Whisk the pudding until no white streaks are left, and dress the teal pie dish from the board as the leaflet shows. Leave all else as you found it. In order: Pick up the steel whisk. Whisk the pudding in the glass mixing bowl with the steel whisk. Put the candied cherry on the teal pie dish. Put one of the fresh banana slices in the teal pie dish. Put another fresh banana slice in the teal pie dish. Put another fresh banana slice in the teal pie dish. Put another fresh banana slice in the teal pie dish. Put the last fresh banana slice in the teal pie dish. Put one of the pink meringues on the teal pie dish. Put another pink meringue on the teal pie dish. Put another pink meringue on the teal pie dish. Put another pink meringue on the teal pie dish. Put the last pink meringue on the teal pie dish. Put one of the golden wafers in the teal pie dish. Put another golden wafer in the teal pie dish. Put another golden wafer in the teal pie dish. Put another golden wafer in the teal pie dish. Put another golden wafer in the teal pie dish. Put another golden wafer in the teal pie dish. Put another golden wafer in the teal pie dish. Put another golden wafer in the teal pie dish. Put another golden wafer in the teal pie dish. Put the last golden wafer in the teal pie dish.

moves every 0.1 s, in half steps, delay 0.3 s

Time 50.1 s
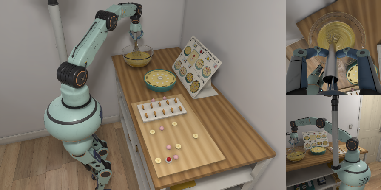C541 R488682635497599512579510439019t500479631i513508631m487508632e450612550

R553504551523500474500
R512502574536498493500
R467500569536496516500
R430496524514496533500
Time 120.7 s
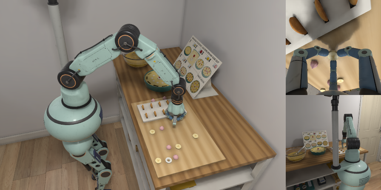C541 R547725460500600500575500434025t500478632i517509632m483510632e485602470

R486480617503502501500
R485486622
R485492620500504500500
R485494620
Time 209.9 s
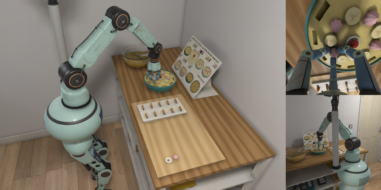C541 R521721556500600500588500453027t500480646i519511646m481511647e470598519

hold
R500492500m499500500
R499482498
R499466490
R501454477500502500500
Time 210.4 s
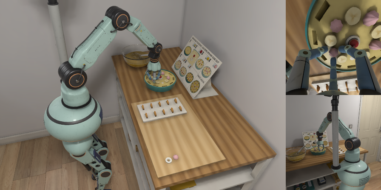C541 R521721556500600500588500453034t500475646i522512646m479512647e470598519

R507454448
R511462419500504500500
R512474398
R513486385498504501500
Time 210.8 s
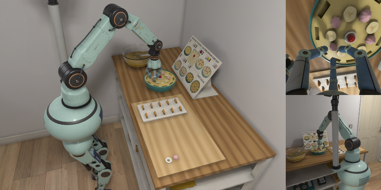C541 R522714554500600500588500452034t500475646i522512646m478512647e467594516

R513494381498506501500
R514500383498506501500
R513502381498506501500
R514504383
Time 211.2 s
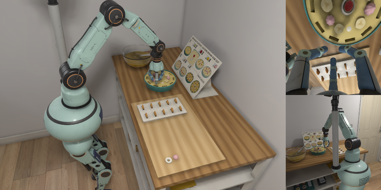C541 R524708533500600500587500450035t500475646i522512646m478512647e466587504

R513504381500504500500
R513504381498506501500
R513504381498506501500
R512506383497506499500
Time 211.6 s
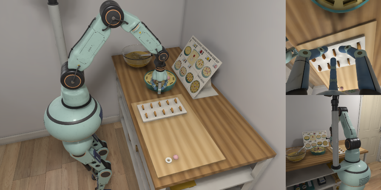C541 R528708507500600500585500447035t500475646i522512646m478512647e467585492

R513506381497504499500
R513504379498504501500
R513504381498506501500
R513504381497506499500
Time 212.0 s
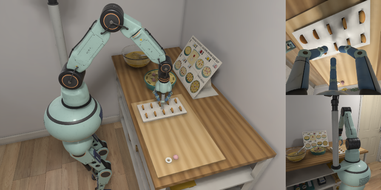C541 R531709481500600501582500443035t500475646i522512646m478512647e469585481

R513506381498504501500
R514506383498504501500
R514508383497506499500
R511508381499506498500
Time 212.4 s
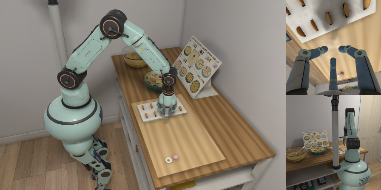C541 R534710454500600500580500440035t500475646i522512646m478512647e472588469

R512512383500504500500
R513518385498504501500
R513528391497506499500
R510536405
